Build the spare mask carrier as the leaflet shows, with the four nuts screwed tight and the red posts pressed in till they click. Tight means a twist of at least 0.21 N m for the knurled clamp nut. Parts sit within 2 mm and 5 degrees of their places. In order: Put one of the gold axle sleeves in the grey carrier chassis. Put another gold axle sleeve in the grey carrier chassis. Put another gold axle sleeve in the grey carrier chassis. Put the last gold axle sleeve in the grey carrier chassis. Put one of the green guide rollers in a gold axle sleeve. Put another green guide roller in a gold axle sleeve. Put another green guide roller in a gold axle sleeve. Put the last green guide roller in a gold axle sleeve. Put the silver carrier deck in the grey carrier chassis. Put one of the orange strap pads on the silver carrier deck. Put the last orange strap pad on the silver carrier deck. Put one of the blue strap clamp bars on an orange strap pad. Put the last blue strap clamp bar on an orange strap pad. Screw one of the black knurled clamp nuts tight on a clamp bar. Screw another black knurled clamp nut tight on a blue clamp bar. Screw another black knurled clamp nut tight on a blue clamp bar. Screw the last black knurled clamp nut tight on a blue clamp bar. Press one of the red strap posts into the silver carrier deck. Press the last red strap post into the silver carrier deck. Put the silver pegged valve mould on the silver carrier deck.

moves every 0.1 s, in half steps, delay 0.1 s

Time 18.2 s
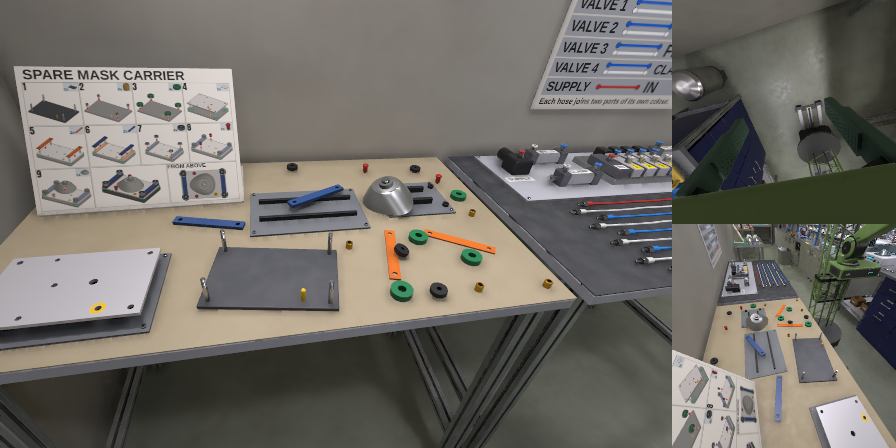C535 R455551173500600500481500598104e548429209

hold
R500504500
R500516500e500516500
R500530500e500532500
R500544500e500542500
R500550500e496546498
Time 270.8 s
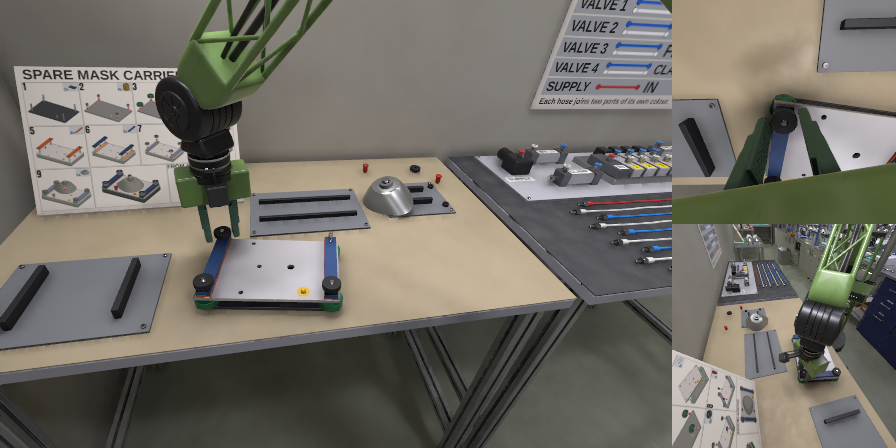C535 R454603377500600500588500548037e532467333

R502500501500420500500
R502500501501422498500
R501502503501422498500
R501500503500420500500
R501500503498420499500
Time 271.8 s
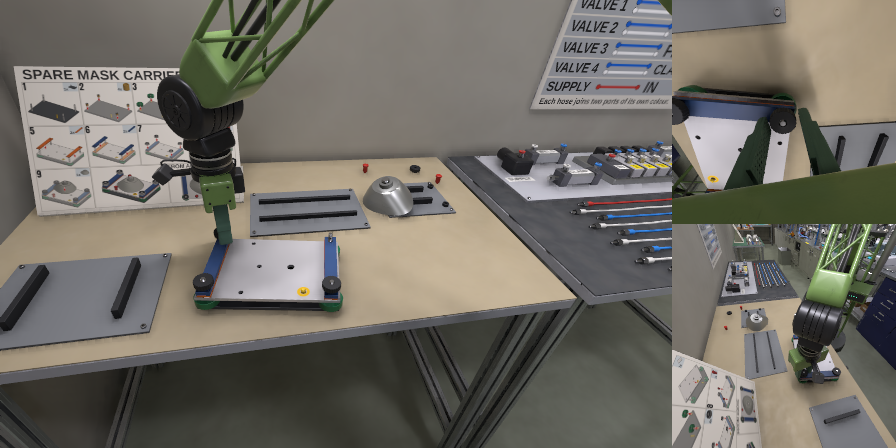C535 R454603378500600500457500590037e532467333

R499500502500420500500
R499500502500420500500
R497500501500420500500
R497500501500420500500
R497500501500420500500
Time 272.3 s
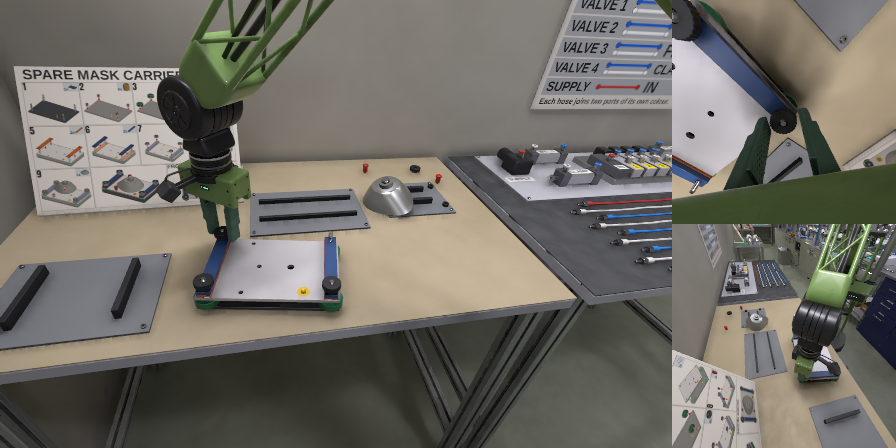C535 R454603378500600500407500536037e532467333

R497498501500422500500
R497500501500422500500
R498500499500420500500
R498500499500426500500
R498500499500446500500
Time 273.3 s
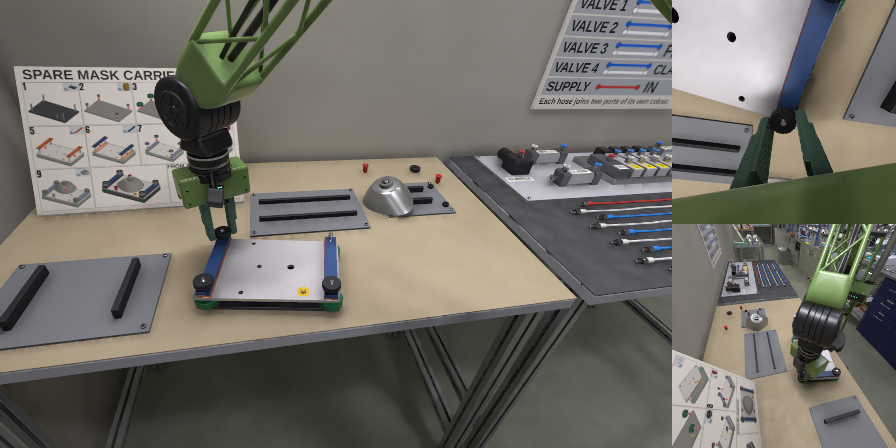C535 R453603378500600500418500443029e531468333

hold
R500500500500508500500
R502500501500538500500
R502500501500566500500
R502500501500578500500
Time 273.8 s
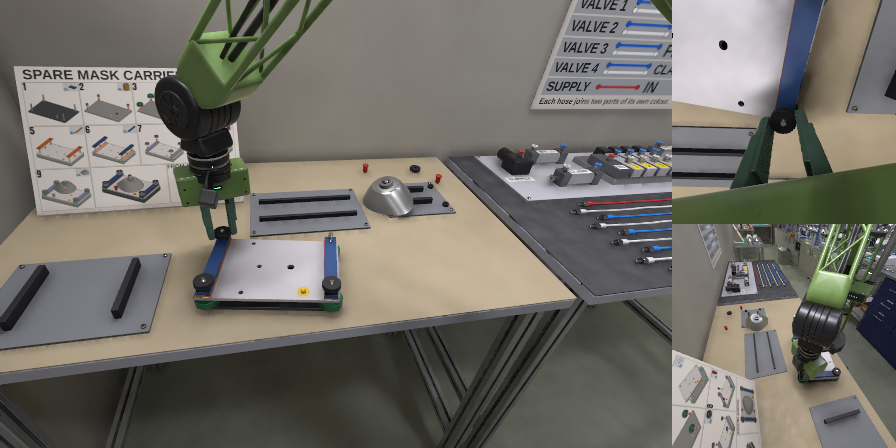C535 R453603378500600500405500467029e532468333

R502500501500580500500
R502500501500578500500
R503500499500578500500
R503500499500580500500
R501500498500580500500
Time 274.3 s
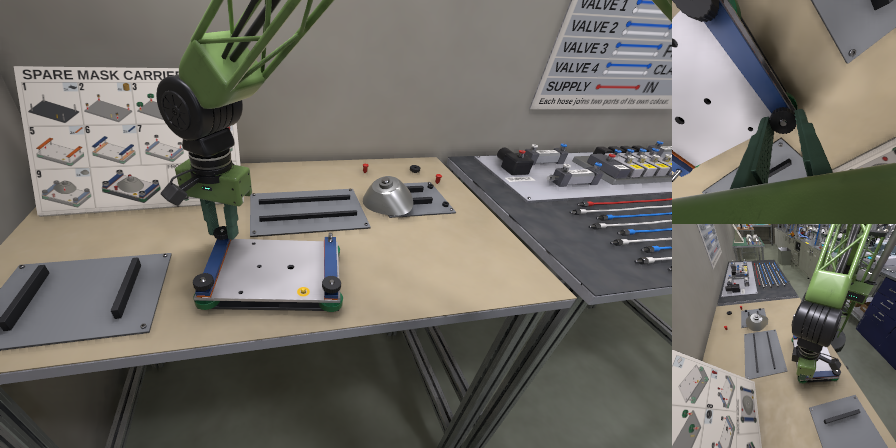C535 R454603378500600500406500534029e532468333

R501500498500580500500
R501500498500580500500
R501500498500580500500
R501500498500580500500
R499500497500580500500
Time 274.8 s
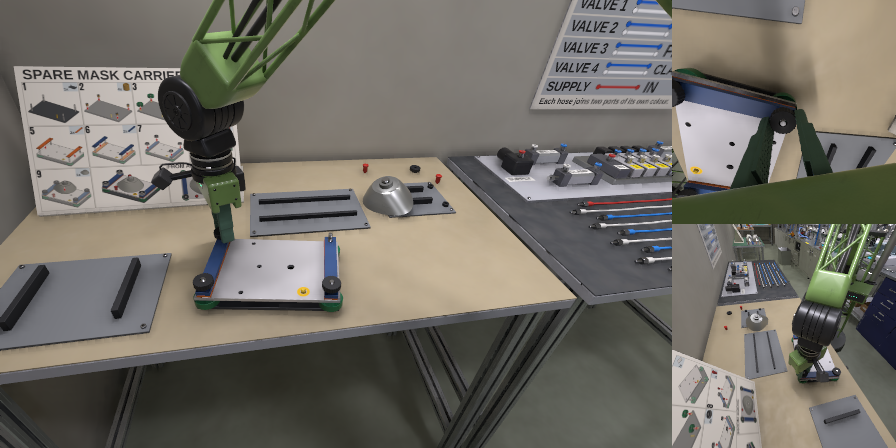C535 R454603378500600500455500589029e532467333

R499500497500580500500
R499500497500580500500
R498500499500578500500
R498500499500578500500
R498500499500580500500
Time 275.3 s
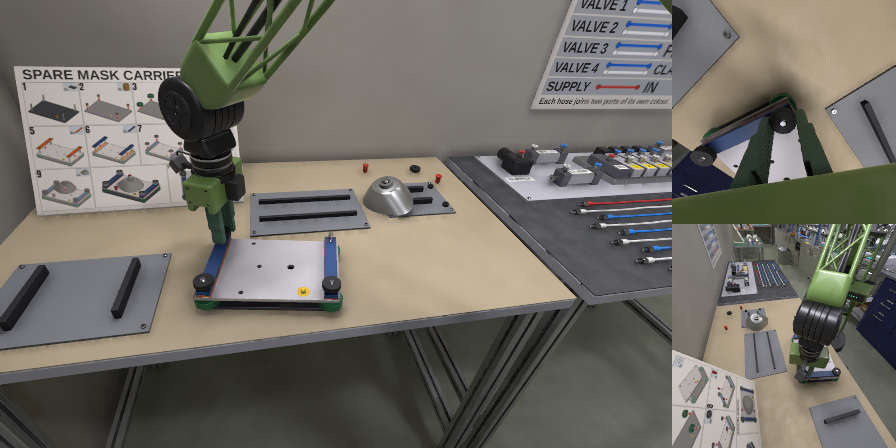C535 R454603377500600500535500594029e532467333

R496500498500580500500
R496500498501580498500
R496500500501580498500
R497500501502580501500
R497500501502580501500
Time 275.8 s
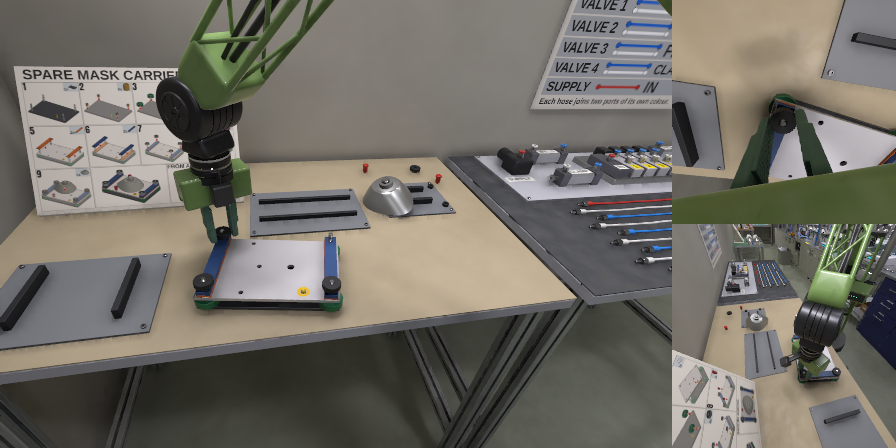C535 R454603377500600500590500544029e532467333

R497500501500580500500
R497500501500580500500
R497500501500578500500
R497500503501578498500
R497500503501580498500
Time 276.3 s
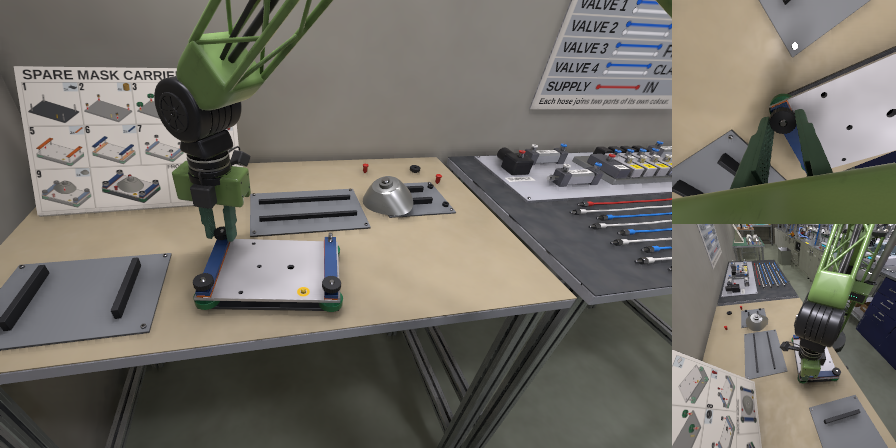C535 R453603377500600500597500478029e532467333

R497500503500580500500
R498500504500580500500
R498500504501580498500
R498500504501578498500
R498500504500564500500
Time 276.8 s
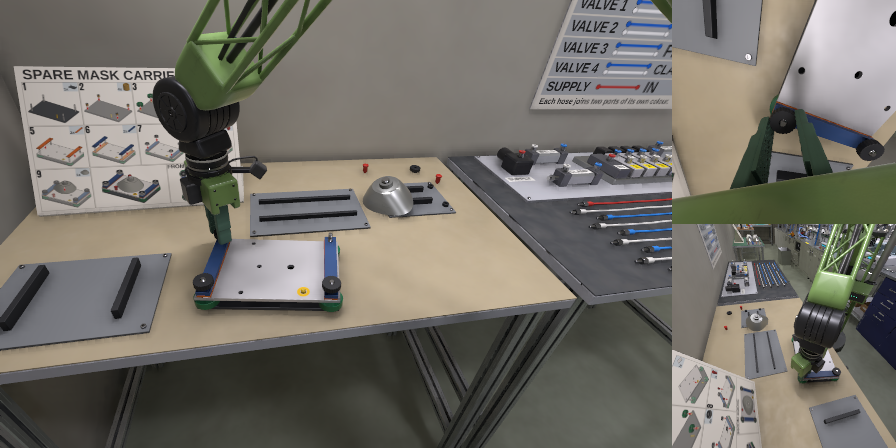C535 R453603377500600500555500417029e531468333

R499500502500542500500
R499500502500522500500
hold
hold
R499500502500498500514
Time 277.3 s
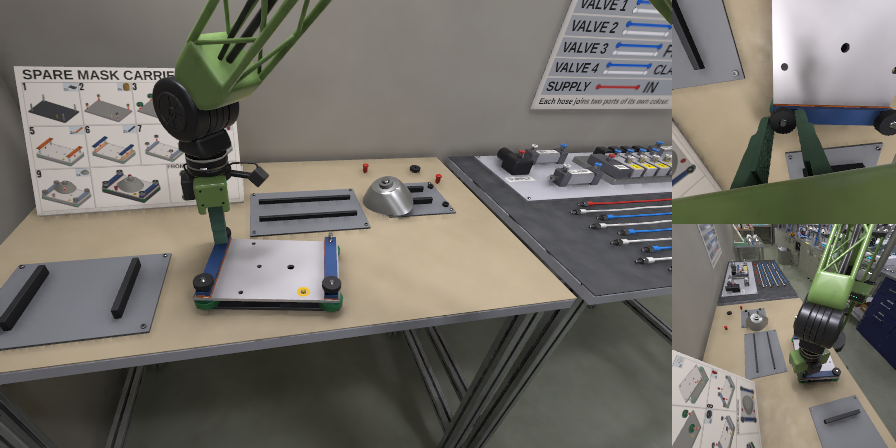C535 R453603377500600500530500405029e531468333

R499500502500498500508
hold
R501500498500500500500
hold
R500500500500476500500
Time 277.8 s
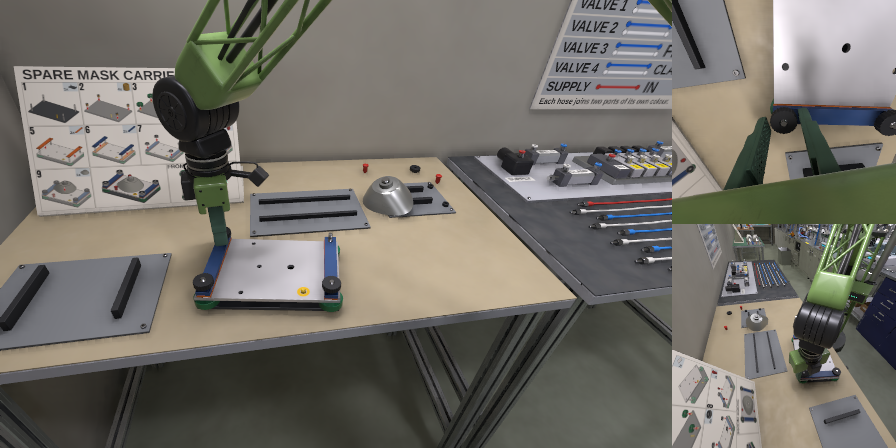C535 R453603377500600500530500405037e531468333

R500500500500442500500
R503500499500424500500
R503500497500420500500
R501500498500420500500
R501500498500422500500
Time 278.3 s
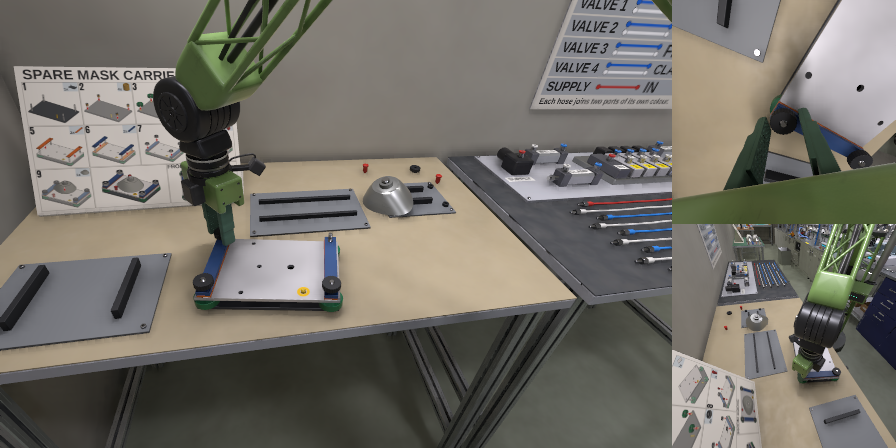C535 R453603377500600500578500437037e531468333

R503500499500422500500
R503498499500420500500
R502500501500420500500
R502500501500420500500
R502500501500420500500
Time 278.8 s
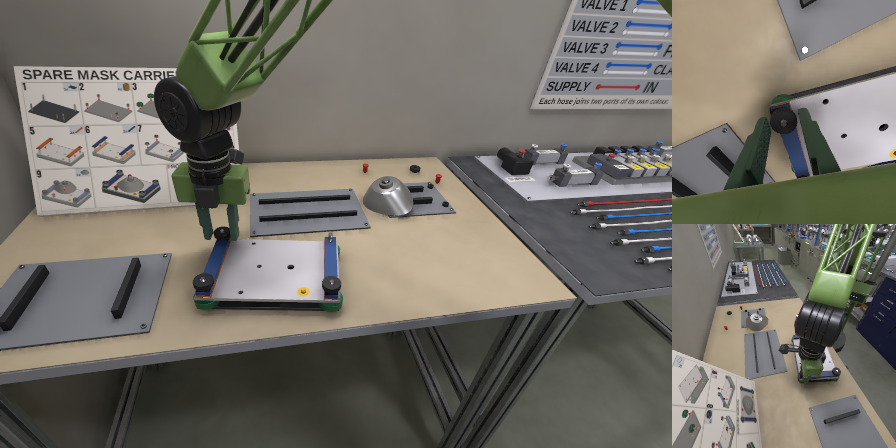C535 R453603377500600500599500515037e532467333

R503500499500420500500
R502500501498420499500
R502500501498420499500
R502500501500422500500
R502500501502422501500
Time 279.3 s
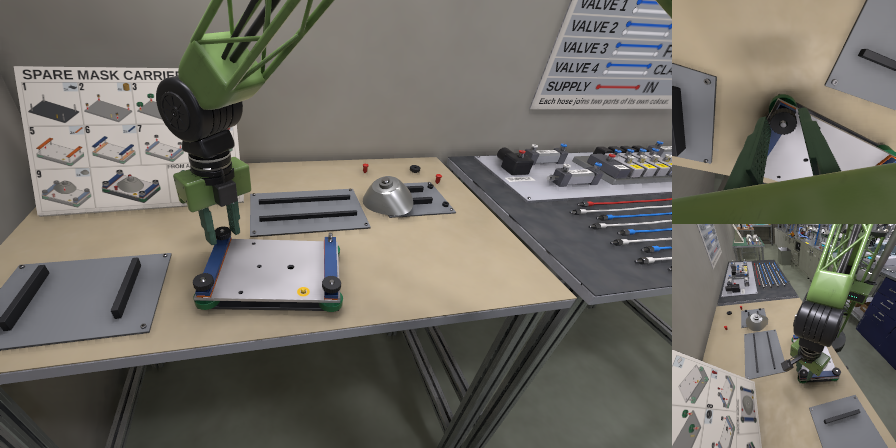C535 R454603377500600500561500579037e532467333

R501500503500420500500
R501500503500420500500
R501500503500420500500
R501500503500420500500
R499500502500420500500
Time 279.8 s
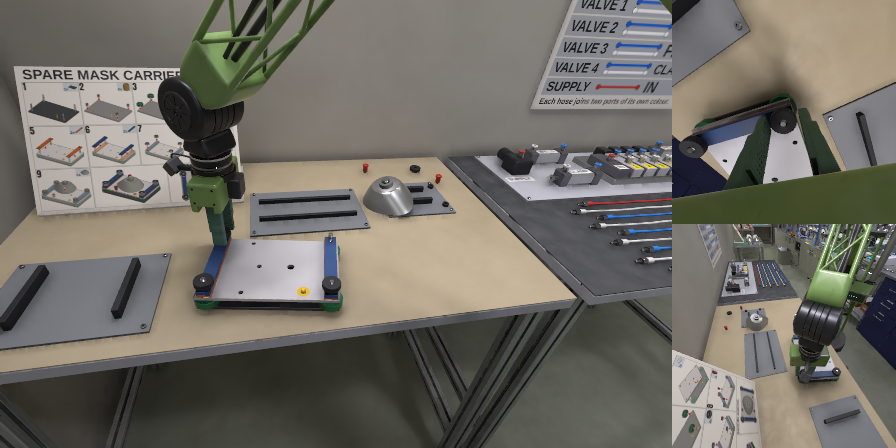C535 R454603378500600500498500600037e532467333

R499500502500420500500
R499500502500422500500
R498500504500422500500
R499500502500420500500
R499500502500420500500
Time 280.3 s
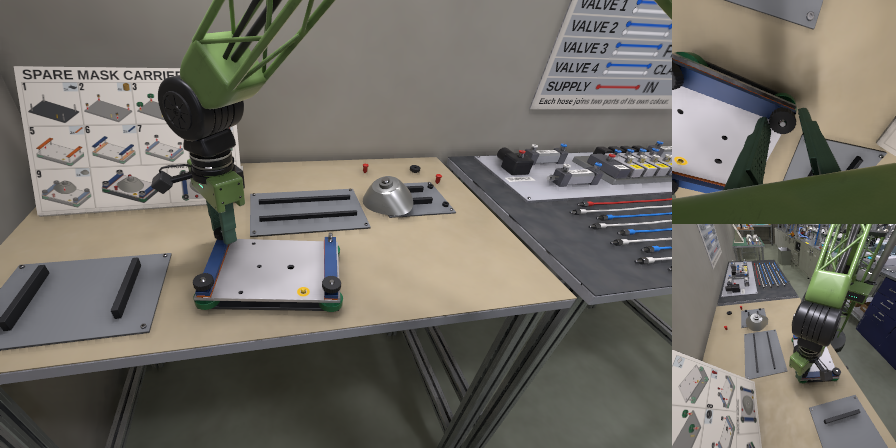C535 R454603378500600500430500571037e532467333

R497500501500420500500
R497500501500420500500
R497500501500420500500
R497500501500420500500
R498500499500422500500
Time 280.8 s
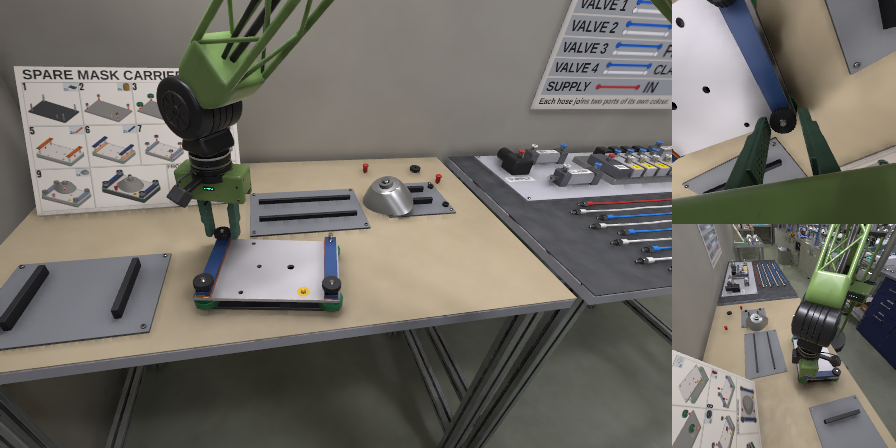C535 R453603379500600500400500503037e532468334

R498500499500422500500
R498500499500428500500
R498500499500448500500
R498500499500472500463
R500500500500488500500
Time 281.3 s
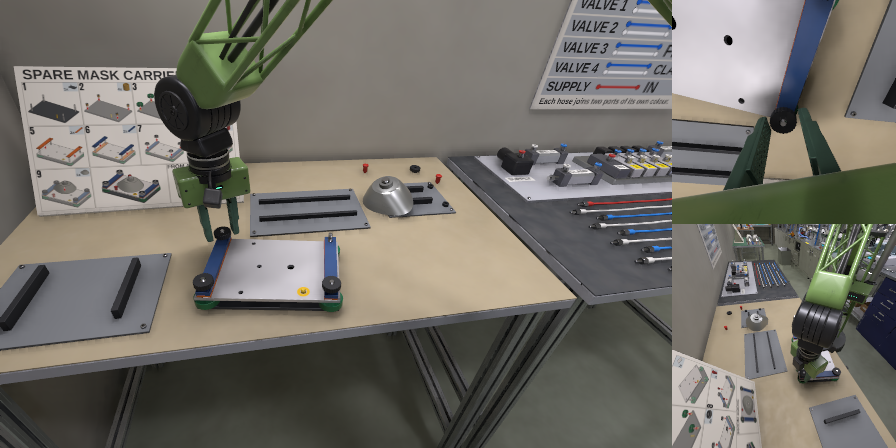C535 R453603378500600500416500446037e531468333

hold
hold
hold
hold
R500500500500514500500
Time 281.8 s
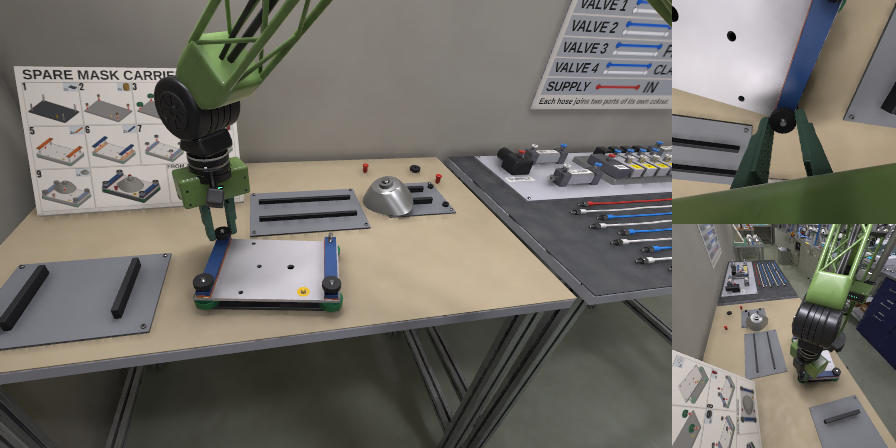C535 R453603378500600500418500443029e531468333

R502500501500544500500
R502500501500568500500
R502500501500578500500
R503500499500580500500
R503500499500580500500
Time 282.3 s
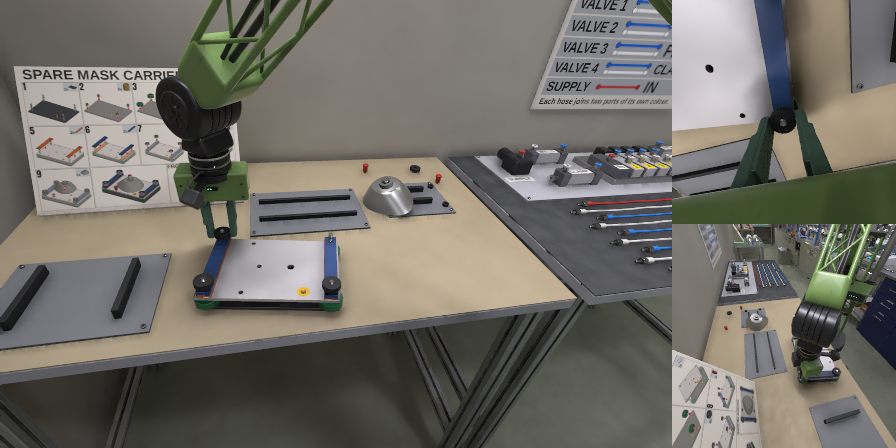C535 R453603379500600500400500491029e532468334

R503500499500580500500
R503500499500580500500
R501500498500580500500
R501500498500580500500
R501500498500580500500
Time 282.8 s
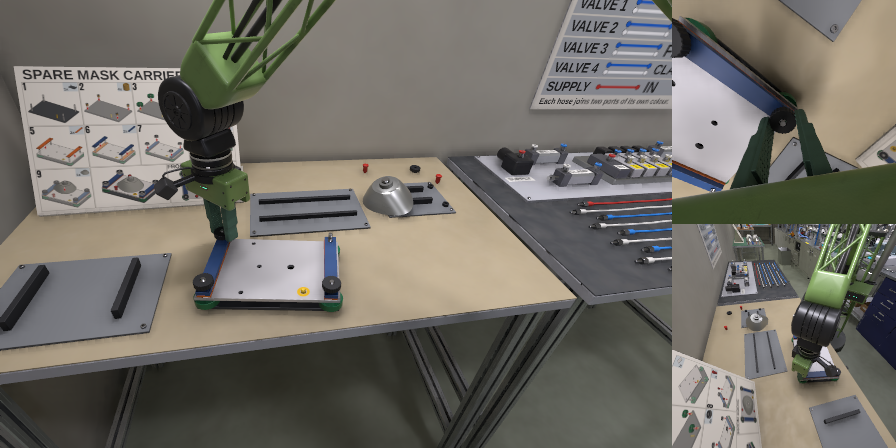C535 R454603378500600500422500562029e532468334

R501500498500580500500
R499500497500580500500
R499500497500578500500
R499500497501578498500
R498500499501580498500
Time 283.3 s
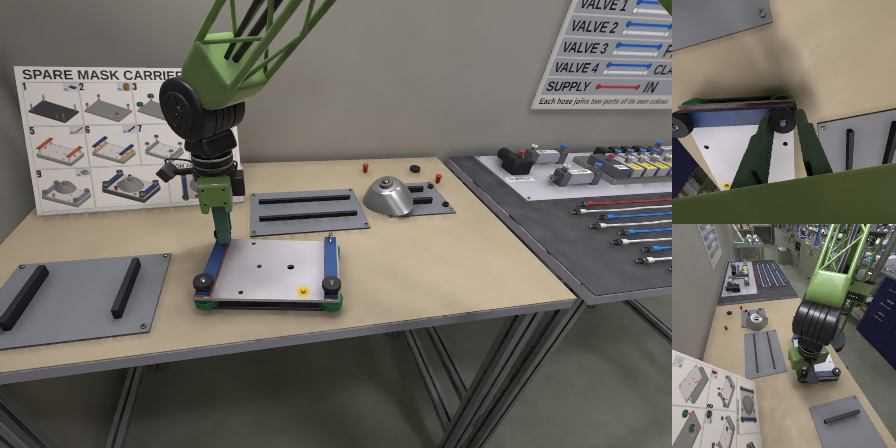C535 R454603378500600500493500600029e532467333

R498500499500580500500
R496500498502580501500
R496500498502580501500
R496500498502580501500
R496500500502580501500
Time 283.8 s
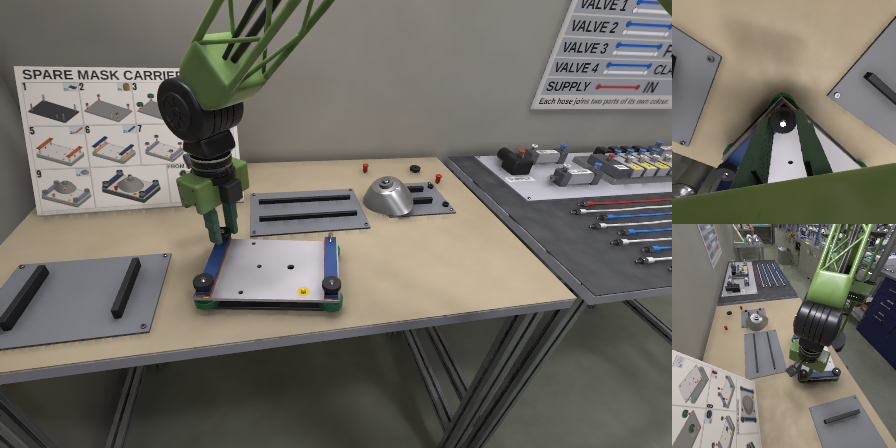C535 R454603377500600499558500582029e532467333

R496500500502580501500
R497500501502580501500
R497500501503578499500
R497500501501578498500
R497500503500580500500
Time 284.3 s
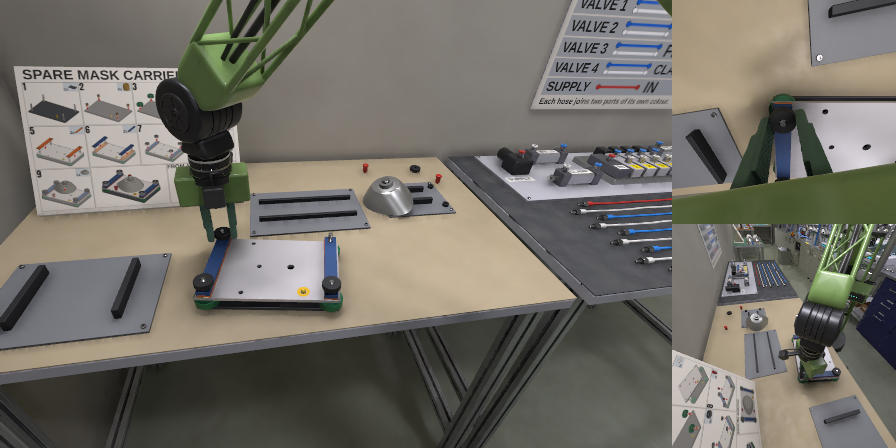C535 R454603377500600500598500520029e532467333

R497500503501580498500
R497500503501580498500
R497500503501580498500
R498500504501580498500
R498500504501580498500
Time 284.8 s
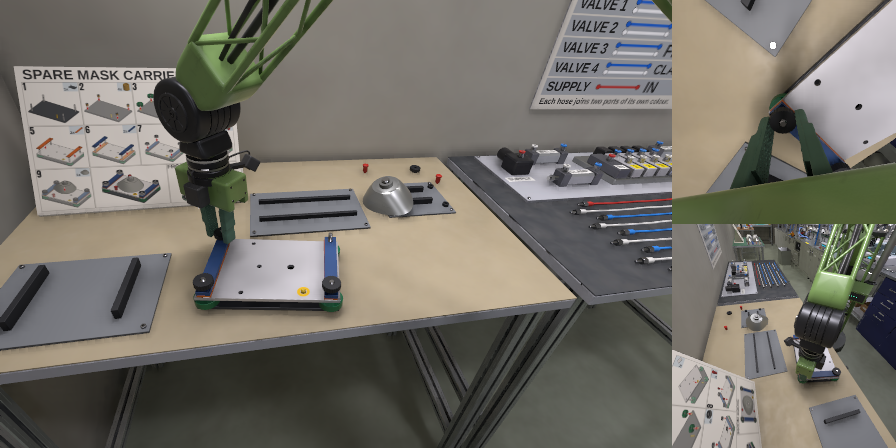C535 R453603377500600500585500447029e531468333

R498500504501580498500
R498500504500576500500
R500500504500560500500
R501500503500540500500
R499500502501520498500
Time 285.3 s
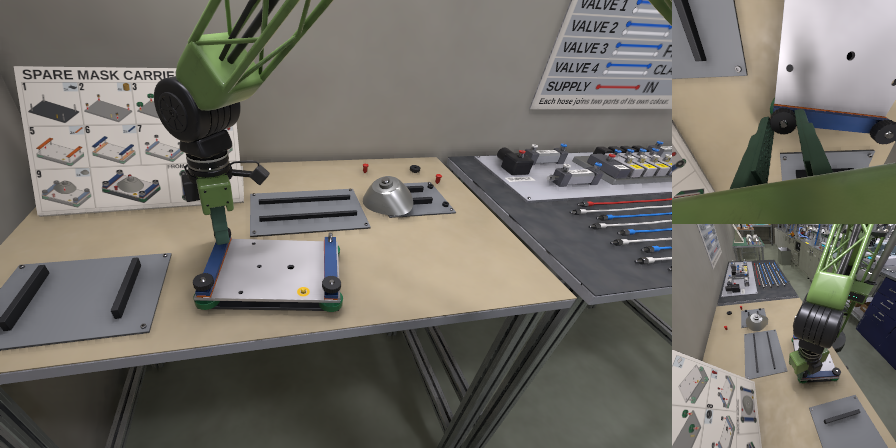C535 R453604377500600499534499406029e531468333

hold
hold
R497500501501534503500
R497500503502560501500
R499500502500544500500
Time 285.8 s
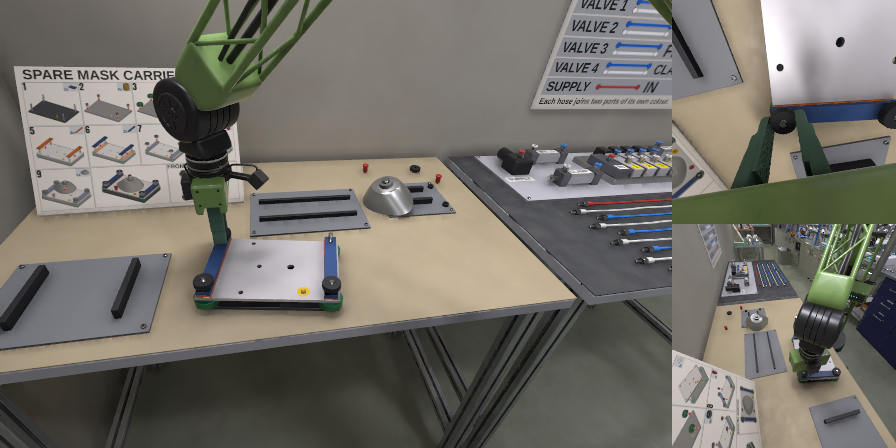C535 R453604377500600500515500401028e531468333

R499500502500518500500
hold
hold
R499500502500502500515
R499500502500502500510
hold
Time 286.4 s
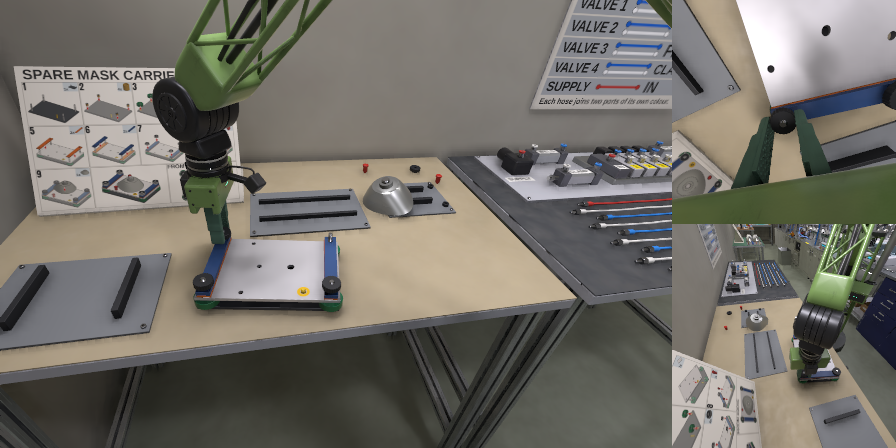C535 R453604378500600500503500400028e531468333

hold
R501500498
hold
hold
hold
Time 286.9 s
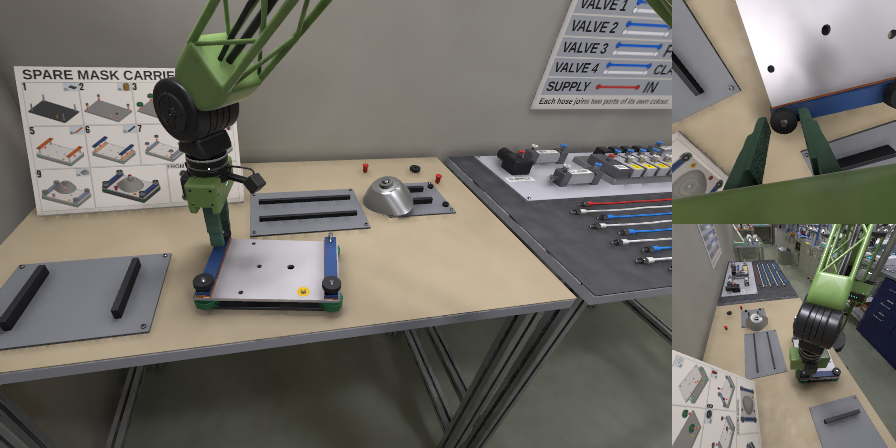C535 R453604378500600500502500400038e531468333

R500478500
R503458503
R520446519
R538456540
R555480555
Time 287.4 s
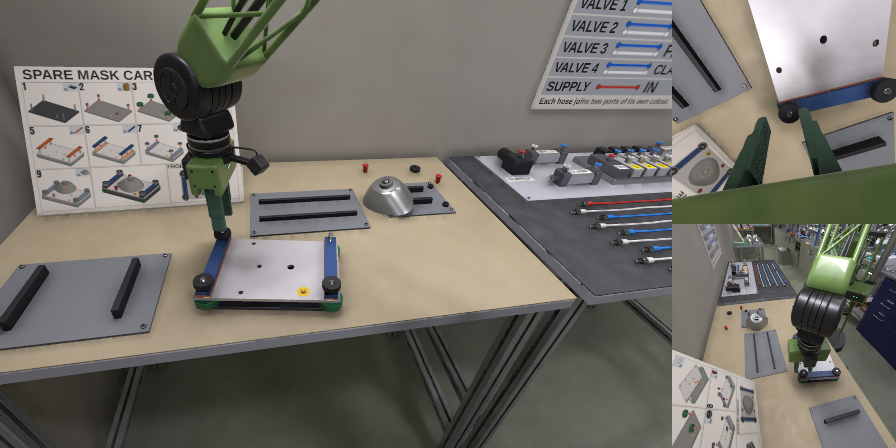C535 R457594382500600500502500400038e536462334

R565506566500500500503
R568522570
R570522571
R568520570
R568522570
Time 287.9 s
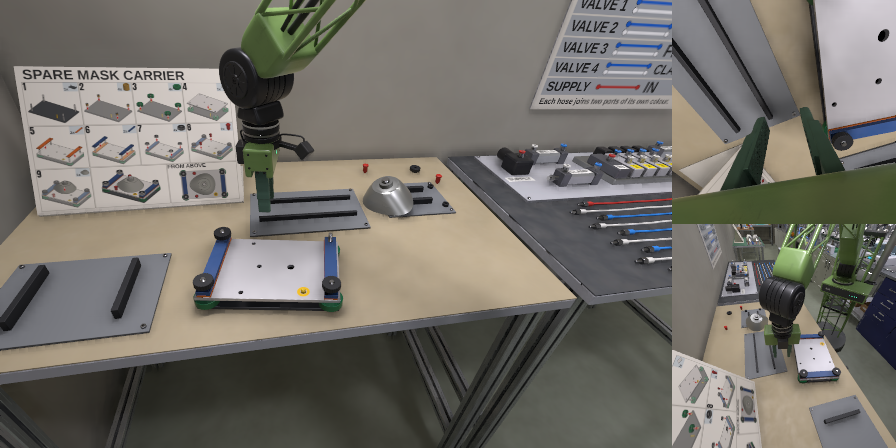C535 R473597399500600500502500400041e544461344

R562520563
R555516555
R539510540
R526508526
R512504514
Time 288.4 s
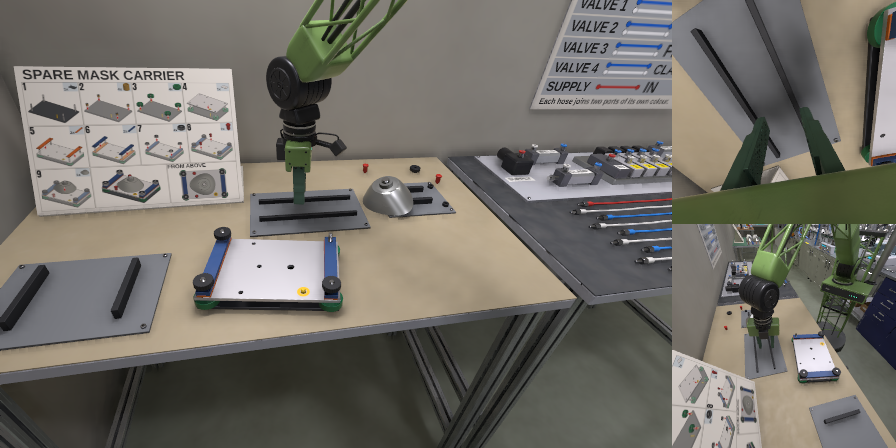C535 R487602413500600500502500400041e552463355

hold
hold
R501498498
B500500499
B500500489
